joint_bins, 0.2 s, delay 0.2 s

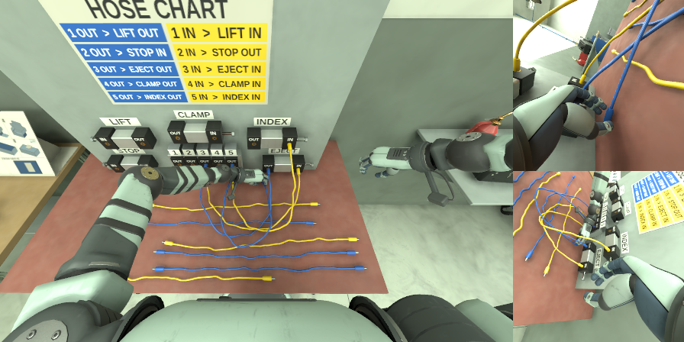R joints 135 86 67 122 67 -15 -111, 425 -322 1125, 23 -14 -96, 51 86 0, 22, tips 12 22 104, 20 56 105, 5 57 106, -8 34 55. L joints 78 15 46 63 -17 -19 -107, 562 -19 848, 27 -30 -91, -6 94 -33, 22, tips 12 -22 104, 20 -56 106, 6 -57 106, -8 -34 55. Torso joints 823. Base. Head 0 54. Camera 128 -2 1546, 58 0 -81, 0 -100 0

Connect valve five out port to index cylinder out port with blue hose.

128 128 128 128 128 128 128 69 128 128 128 128 128 128 128 128 128 128 128 128 125 125 129 123 128 126 128 69 128 128 128 128 128 128 128 128 128 128 128 128 128 128 128 128 128 128
